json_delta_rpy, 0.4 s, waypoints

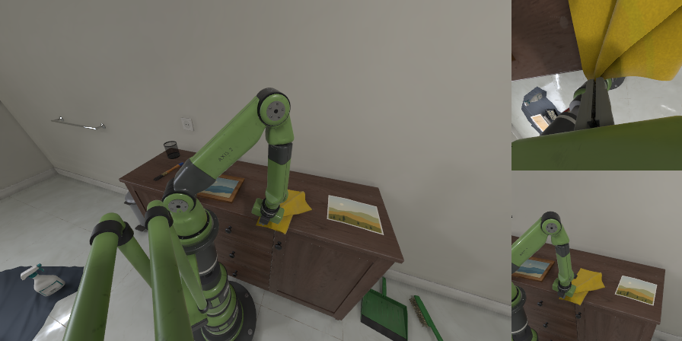R 260 8 9, -5 31 -95, 71 -66 -25, 2. Camera 38 -400 604, 35 74 -57, 90 -43 0

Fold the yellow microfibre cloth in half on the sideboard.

{"arm": {"position": {"x": 0.1, "y": 0.0, "z": 3.0}, "rotation": {"roll": 0.1, "pitch": 0.0, "yaw": 0.0}, "grip": 0.31}}
